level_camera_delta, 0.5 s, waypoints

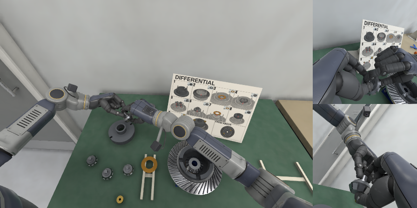R -117 473 361, -63 70 35, -61 -72 34, 21, tips 15 22 124, 16 72 125, 6 44 70, -10 40 62, -21 40 56. L -136 463 372, 76 50 -40, -47 0 -88, 2, tips 16 -34 124, 16 -58 125, 7 -45 62, -10 -43 55, -22 -42 51. Base. Camera 710, 0 74 67, 100 0 0

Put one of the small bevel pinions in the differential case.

R501500499500500500486t502529492i503472492m500500494r500500496l500501496 L500500500500500500498t506469486i506530485m500500500r500500500l500500500 B500500500
